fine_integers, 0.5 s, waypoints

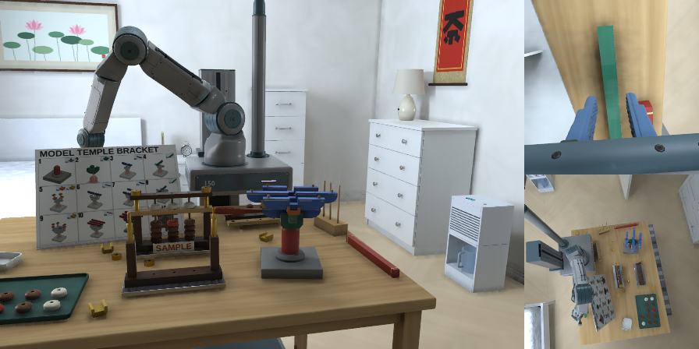R 20 -446 818, -1 0 -100, -100 1 1, 33. Base. Camera 1556 -215 1217, -95 22 -20, 23 97 1
2027,-44559,81829,22047,-22280,-95,3349,0,0,0

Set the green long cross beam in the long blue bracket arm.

2039,-44546,78052,22043,-22266,-63,3349,-2,1,-2
